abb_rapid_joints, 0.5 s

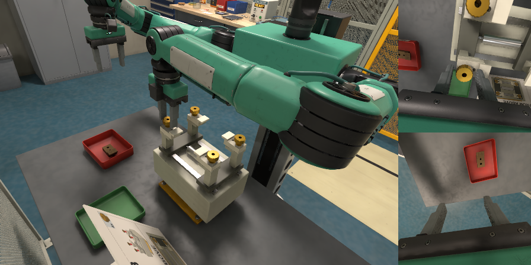R joints 102 79 -75 116 -76 112 -48, 440 -437 329, 0 0 -100, 100 -4 0, 68. L joints 104 1 -87 97 -76 91 -87, 440 -134 268, 0 0 -100, 5 100 0, 40. Torso joints 591. Base. Camera 772 279 631, -59 -52 -61, -70 71 7
T_ROB_R: MoveAbsJ [101.8,79.0,-75.5,116.0,-76.0,112.2,-47.8], vmax, fine, tool0;
T_ROB_R: g_MoveTo 68.3;
T_ROB_L: MoveAbsJ [103.6,1.0,-87.4,97.0,-76.1,91.2,-86.7], vmax, fine, tool0;
T_ROB_L: g_MoveTo 40.5;
Set_torso [591.0];
Set_base [0.0,0.0,0.0];

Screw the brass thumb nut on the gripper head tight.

T_ROB_R: MoveAbsJ [101.7,79.0,-75.5,116.0,-76.0,112.1,-47.8], vmax, fine, tool0;
T_ROB_L: MoveAbsJ [107.7,1.0,-91.5,96.9,-72.6,86.8,-25.9], vmax, fine, tool0;
Set_base [0.0,0.1,0.0];
